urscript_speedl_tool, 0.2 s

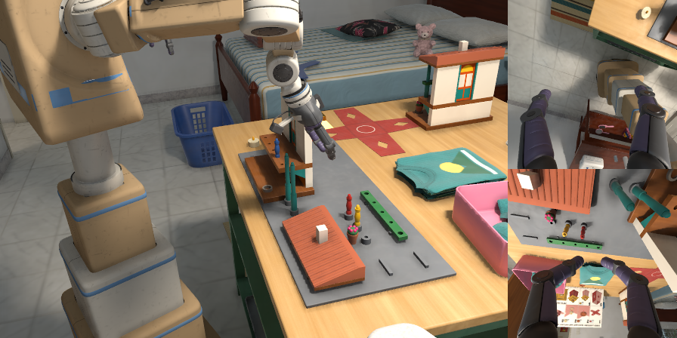R 131 485 974, 40 91 14, -34 0 94, 26, tips 0 -21 146, 0 21 146. L -321 348 1511, 0 100 0, 56 0 -83, 126, tips 0 75 146, 0 -74 147. Base. Camera 1457, -3 47 88, 100 7 0

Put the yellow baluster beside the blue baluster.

speedl(in_tool([-0.035, -0.130, 0.094, -0.11, -0.01, -0.15]), a=5) # right
rq_move(203) # right
set_thumb([0.000, 0.000, 0.000]) # right
set_index([0.000, 0.000, 0.000]) # right
speedl(in_tool([0.002, -0.001, 0.001, 0.00, 0.00, 0.00]), a=5) # left
rq_move(0) # left
set_thumb([0.000, 0.000, 0.000]) # left
set_index([0.000, 0.000, 0.000]) # left
set_base([0.000, 0.000, 0.00])
